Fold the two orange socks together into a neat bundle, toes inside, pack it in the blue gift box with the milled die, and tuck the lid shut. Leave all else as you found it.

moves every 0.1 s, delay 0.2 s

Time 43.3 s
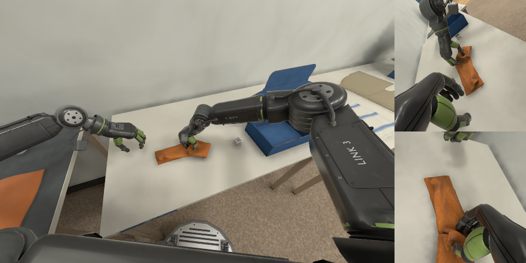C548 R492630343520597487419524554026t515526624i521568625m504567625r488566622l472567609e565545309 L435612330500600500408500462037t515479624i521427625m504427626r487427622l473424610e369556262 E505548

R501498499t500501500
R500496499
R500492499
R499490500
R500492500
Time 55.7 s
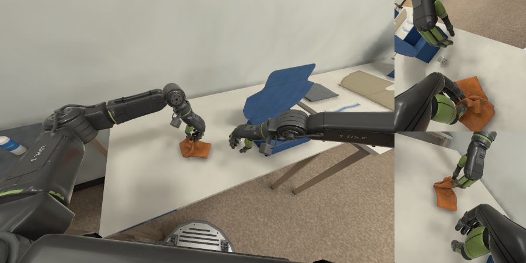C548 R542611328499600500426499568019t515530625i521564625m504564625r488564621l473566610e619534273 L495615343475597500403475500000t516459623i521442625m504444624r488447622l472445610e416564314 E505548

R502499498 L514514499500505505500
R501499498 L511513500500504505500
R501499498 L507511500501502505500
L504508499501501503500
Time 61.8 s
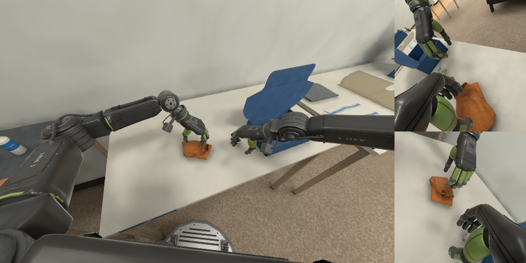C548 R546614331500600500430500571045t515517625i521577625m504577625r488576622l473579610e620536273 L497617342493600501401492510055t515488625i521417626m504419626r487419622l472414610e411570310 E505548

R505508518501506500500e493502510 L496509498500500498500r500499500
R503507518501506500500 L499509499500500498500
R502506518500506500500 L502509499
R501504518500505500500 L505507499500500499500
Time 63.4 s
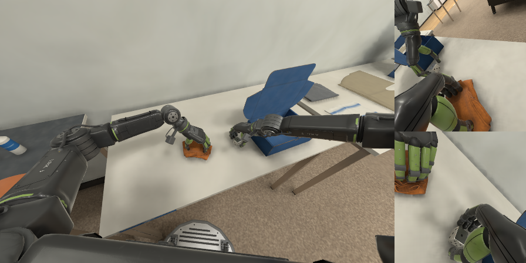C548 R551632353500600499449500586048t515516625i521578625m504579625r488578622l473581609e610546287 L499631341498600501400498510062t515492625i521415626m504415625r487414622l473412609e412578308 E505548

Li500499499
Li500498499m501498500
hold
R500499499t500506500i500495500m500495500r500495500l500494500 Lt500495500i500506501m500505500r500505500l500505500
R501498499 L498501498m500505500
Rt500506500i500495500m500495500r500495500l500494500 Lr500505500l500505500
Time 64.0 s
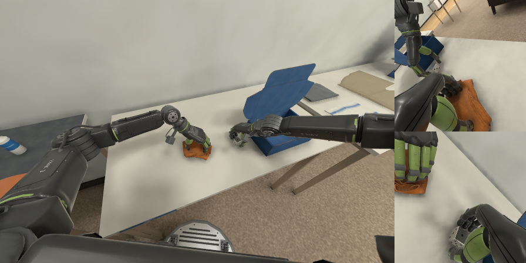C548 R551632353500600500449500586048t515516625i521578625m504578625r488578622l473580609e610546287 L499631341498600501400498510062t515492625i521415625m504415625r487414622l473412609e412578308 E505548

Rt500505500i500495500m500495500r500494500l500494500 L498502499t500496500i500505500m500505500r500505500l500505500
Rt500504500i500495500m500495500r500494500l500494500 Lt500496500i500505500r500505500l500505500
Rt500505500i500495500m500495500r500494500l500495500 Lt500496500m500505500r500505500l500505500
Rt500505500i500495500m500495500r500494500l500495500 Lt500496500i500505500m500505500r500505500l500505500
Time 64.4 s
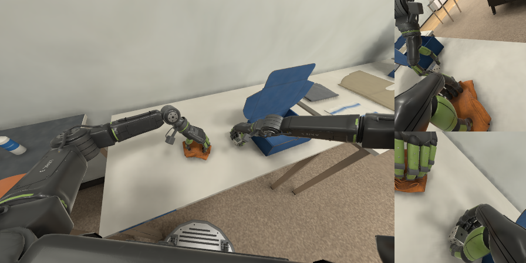C548 R551632353500600500449500586035t515522625i521572625m504572625r488572622l473573609e610546286 L499631341498600501400498510054t515488625i521419626m504420625r487420622l473419609e412578308 E505548

Rt500505500i500498500m500495500r500494500l500495500 Lt500496500i500505500r500505500l500505500
Rt500503499m501500500r500497500l500497500 Lt500495500i500505500m500504500r500505500l500505500
Rt500508498i500497499m500500499 Lt500495500i500506500m500505500r500505500l500505500
Rt500510497i500495499m500499499 Lt500495500r500505500l500505500
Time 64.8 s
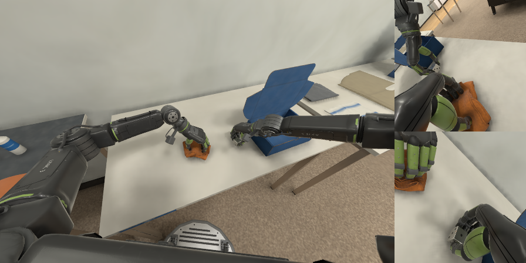C548 R551632353500600500449500586027t515525625i521568626m504567626r488563622l472565609e610546286 L499631341498600500400498510045t515485625i521422626m504426625r487427622l473426609e412578308 E505548

Rt500509498 Lt500494500i500506500m500505500r500506500l500505500
Rt501509498i500494499m500496499r500499500l500499500 Lt500494500i500506500m500505500r500506500l500505500
Lt500493500i500506500m500505500r500506500l500505500
Lt500493499i500507499m500505500r500506500l500505500
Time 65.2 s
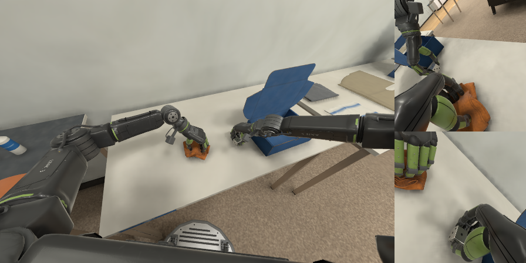C548 R551632353500600500449500586026t515527624i521568626m504569625r488563622l472565609e610546286 L499631341498600500400498510037t515480625i521427626m504431625r487433622l473432609e412578308 E505548

Lt500492499i500507499m500505500r500506500l500505500
Li500506500m500505500r500506499l500505500
Lt500493500i500505500m500506500r500507499l500505500
Lt500496500i500506500m500506500r500506499l500505500
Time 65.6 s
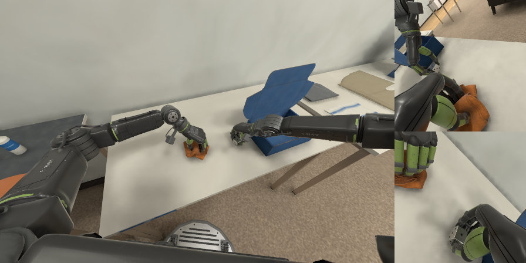C548 R551632353500600500449500586026t515527624i522568626m504568625r488562622l472564609e610546286 L499631341498600501400498510027t515476625i521432625m504436626r487440622l472439609e412578308 E505548

Lt500498499i500507499m500506499r500506500l500505500
Li500507499m500507499r500506500l500505500
Li500507499m500507499r500506500l500505500
Li500506500r501506499l500505500
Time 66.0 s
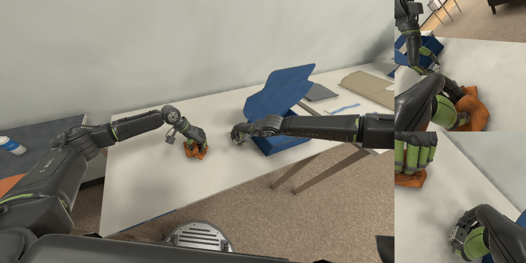C548 R551632353500600500449500586026t515527624i522568626m504568625r488562622l472564609e610546286 L499631341498600501400498510023t516477625i521437626m504441626r487446622l472445609e412578308 E505548

Li500506500m500506500
Li500506499m500507499
Li500505499m500507499
Lt499492499m501503498
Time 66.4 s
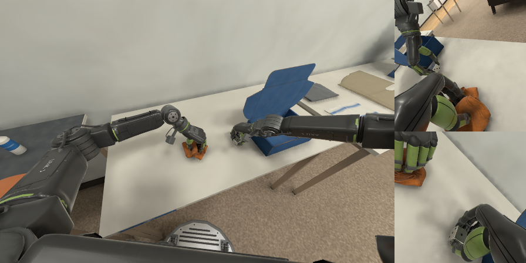C548 R551632353500600500449500586026t515527624i522568626m504568625r488562622l472564609e610546286 L499631341498600501400498510020t516479625i521441626m504446627r487451622l472451609e412578308 E505548

Ri499494498 Lt500487498i499505499m501504498
R499496500t501510498i499493498 L498500499t500482497i499508498m501505498
R499493500 L498497499m500506498
R500488499 L498493498t500484497
R500485498 L498489498t500484496i500507497m500507497
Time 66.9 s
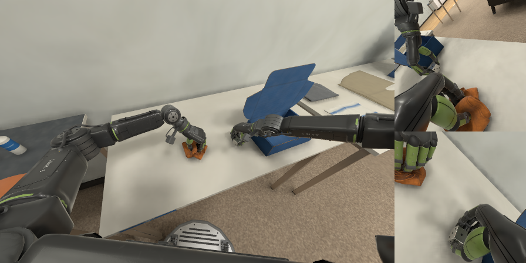C548 R551632353500600500449500586026t515527624i521568625m504568625r488562622l472564609e610545286 L499631341498600501401498510016t516477625i521444626m504447626r488452622l472451609e412578308 E505548

R500484496e501488497 L499486498i500508497
R499484494 L499485498e499490503
R500486492 L499484498
R500487490 L500484499
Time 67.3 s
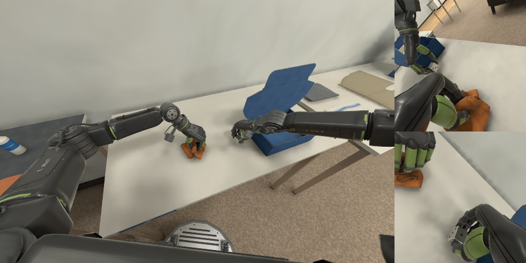C548 R551626353500600500449500586026t515527625i521568625m504568625r488562622l472564609e611542285 L499627340497600500401497510012t517474625i521446626m503449626r488452622l472451609e411576308 E505548

R500490491 L500487498
R499493492 L500490498
R499496495
L500497499
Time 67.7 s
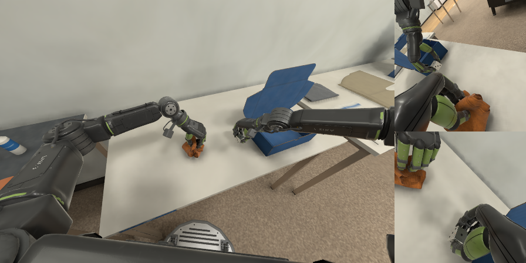C548 R551622350500600500449500586026t515527625i521568625m504568625r488562622l472564609e613539282 L499621340497600501401497510012t517474625i522446626m503449626r488452622l472451609e410573309 E505548

hold
hold
hold
hold
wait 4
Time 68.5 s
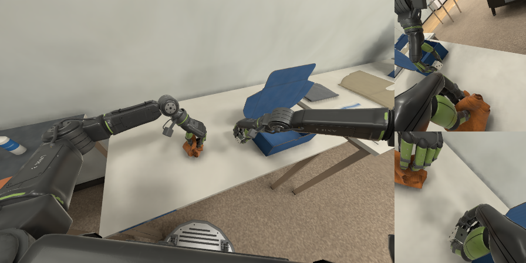C548 R551621349500600500449500586026t515527625i521568625m504568625r488562622l472564609e614539281 L499620340497600500401497510012t517474625i522446626m503449626r488452622l472451609e410572309 E505548

hold
R501494495500501500500 L499495498
R503489490500502500500 L498491498
R505483485501503500500 L498487497
R506480482500504500500 L498484497
R507478481500504500500 L498483496
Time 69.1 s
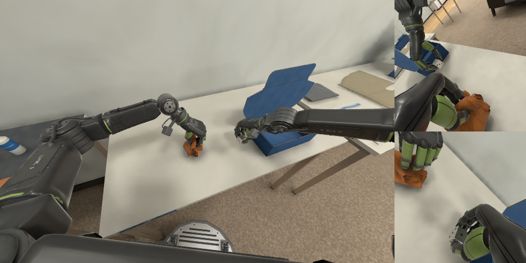C548 R552618346500600500451500587026t515527625i521568625m504568625r488562622l472564609e615538279 L499618339497600500401497510012t517474625i522446626m503449626r488452622l472451609e410572309 E505548

R508480481500504500500e514499479 L498483496
R509482481500505500500e515506478 L497483495
R510483480499505500500e513503478 L496483495
R512484480499504500500 L496483495
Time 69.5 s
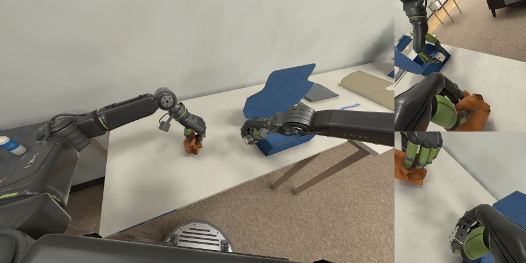C548 R556610338500600501457499590026t515527625i521568625m504568625r488562622l472564609e621536271 L498611338497600501401497510012t517474625i522446626m503449626r488452622l472451609e409569310 E505548

R513484480500504500500 L496483495
R514485479500504500500 L496483495
R514486480500504500500 L497484495
R515487481499504500500 L497483496
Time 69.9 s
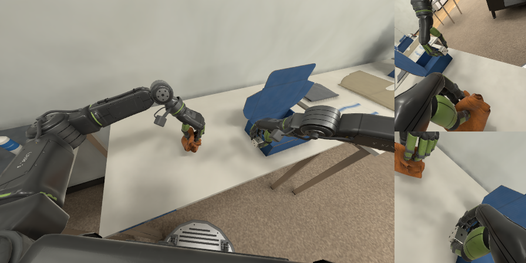C548 R561603330499600500463499593026t515527625i521568625m504568625r488562622l472564609e627537260 L496604336497600501401497510012t517474625i522446626m503449626r488452622l472451609e407566309 E505548

R516488482499504499500 L497483495
R515490483500503499500 L497485494
R513491483500503500500 L497486495
R511493486 L497489496
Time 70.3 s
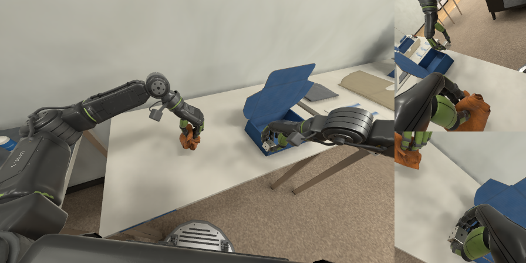C548 R568598322500600500468500595026t515527625i521568625m504568625r488562622l472564609e631540248 L495597334497600501401497510012t517474625i522446626m503449626r488452622l472451609e406563309 E505548

R508495490500502500500 L497492496
R504497495 L498495497
hold
hold
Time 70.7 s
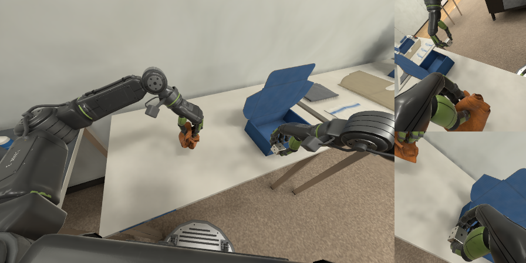C548 R573596317499600500472499596026t515527625i521568625m504568625r488562622l472564609e633544239 L495593333497600501401497510012t517474625i522446626m503449626r488452622l472451609e405561309 E505548

hold
hold
hold
hold
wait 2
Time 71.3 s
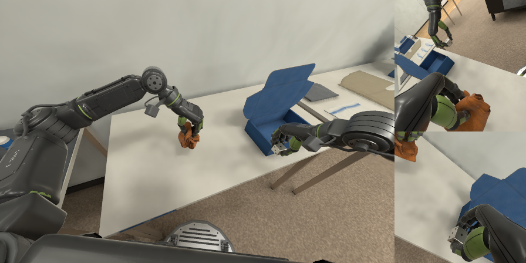C548 R573596317499600500472500596026t515527625i521568625m504568625r488562622l472564609e633545238 L495593333497600500401497510012t517474625i522446626m503449626r488452622l472451609e405561309 E505548

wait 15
B500497501
B501491504
B501485506
B502479508
B502473511
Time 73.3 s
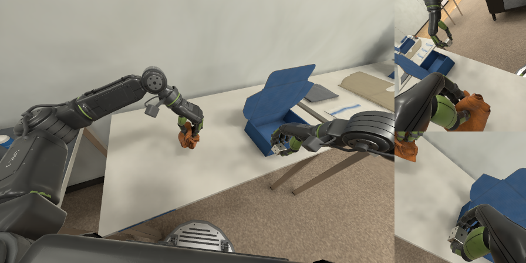C548 R573596317500600500472500596026t515527625i521568625m504568625r488562622l472564609e633545238 L495593333498600500401498510012t517474625i522446626m503449626r488452622l472451609e406561310 E505548

B503468513
B503463515
B504458517
B504453519
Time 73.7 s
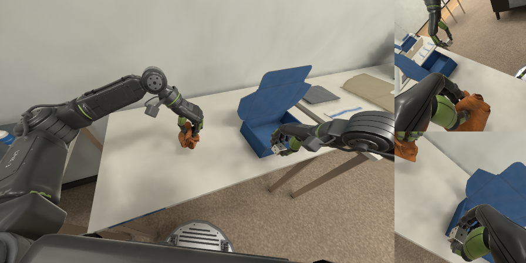C548 R573596317499600500472500596026t515527625i521568625m504568625r488562622l472564609e631545238 L495593333497600500401497510012t517474625i522446626m503449626r488452622l472451609e404561310 E505548

B505449520
B505446521
B506443523
Lt500485497 B506440524
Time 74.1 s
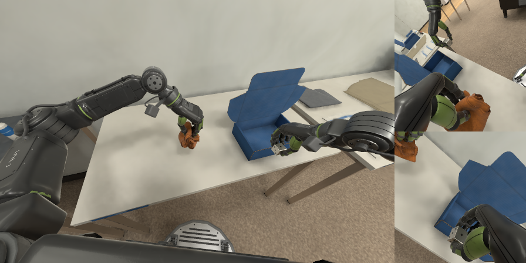C548 R573596317499600500472500596026t515527625i521568625m504568625r488562622l472564609e630545238 L495593333497600500401497510012t516474625i522446626m503449626r488452622l472451609e403561310 E505548

B506437525
B506436526
Lt500484496m501507497 B507434527
B507434526
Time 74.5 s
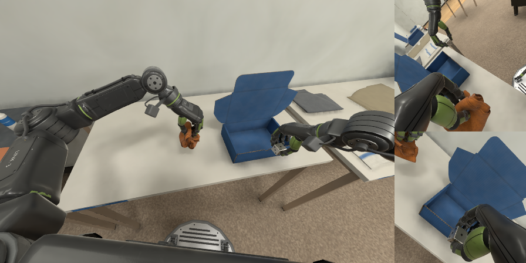C548 R573596317499600500472500596026t515527625i521568625m504568625r488562622l472564609e630545237 L495593333497600500401497510012t516474625i522446626m503449626r488452622l472451609e403561310 E505548

B507434526
Li499508498 B507434527
B506436526
B506438525
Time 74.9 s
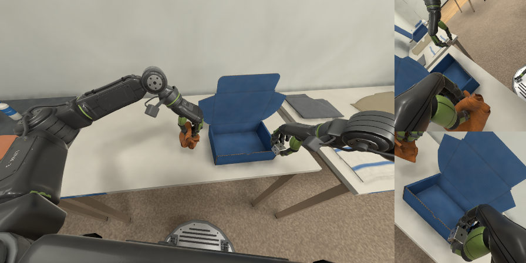C548 R573596317499600500472500596026t515527625i521568625m504568625r488562622l472564609e629545237 L495593333497600500401497510012t516474625i522446626m503449627r488452622l472451609e402561311 E505548

Li499509497m501508497 B506439524
R498498499 B506442524
Lt501483496 B505445522
B505449520
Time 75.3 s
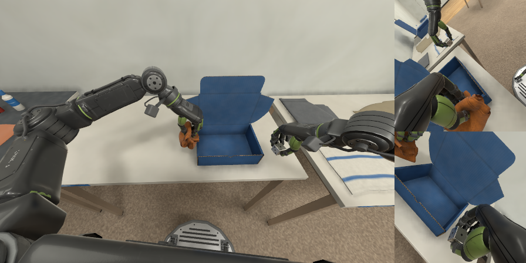C548 R573596317499600500472500596026t515527625i521568625m504568625r488562622l472564609e633545239 L494593333497600501401497510011t515474625i522446626m503449627r488452622l472451609e405561309 E505548

B504453519
B504457518
B504461515
B503467513
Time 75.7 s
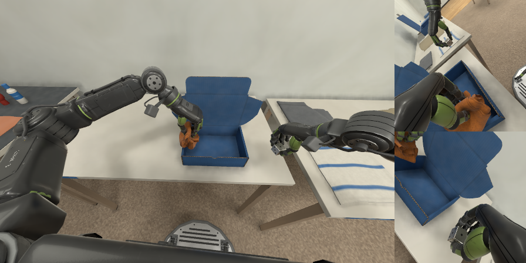C548 R572596317499600500472500596026t515527625i521568625m504568625r488562622l472564609e632544239 L494593333497600500401497510011t515474625i522447626m503449627r488452622l472451609e404561309 E505548

B502473511
B502478509
B501483507
B501490504
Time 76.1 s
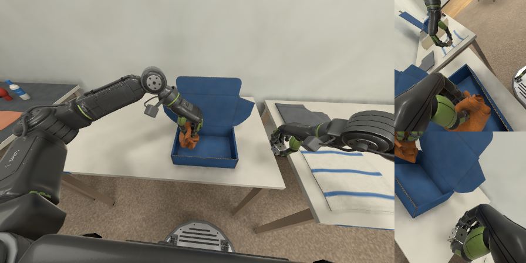C548 R572596317499600500472500596026t515527625i521568625m504568625r488562622l472564609e631544238 L494593333497600500401497510011t515474625i522447626m503449627r488452622l472451609e403561309 E505548

B500496502
hold
hold
hold
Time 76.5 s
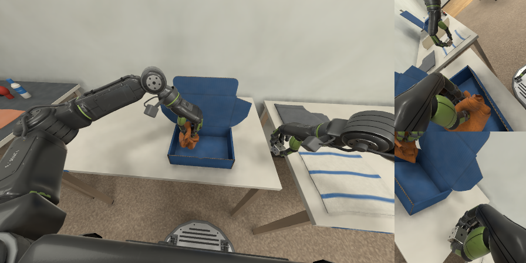C548 R572596317499600500472500596026t515527625i521568625m504568625r488562622l472564609e632544239 L494593333497600500401497510011t515474625i522447626m503449627r488452622l472451609e404561309 E505548

hold
hold
hold
hold
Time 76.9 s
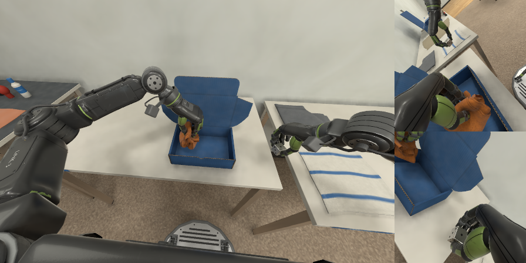C548 R573596317499600500472500596026t515527625i521568625m504568625r488562622l472564609e633545238 L495593333497600500401497510011t515474625i522447626m503449627r488452622l472451609e405561309 E505548

R498498499 L500501502
L503504506
L505507509
L506509512
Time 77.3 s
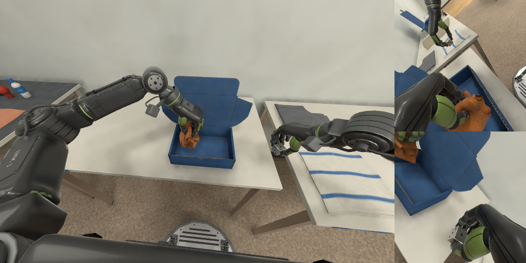C548 R573596317499600500472500596026t515527625i521568625m504568625r488562622l472564609e633545238 L495594334497600500401497510011t515474625i522447626m503449627r488452622l472451609e406561310 E505548

L506511513
L505512512
L504514509
L503515507
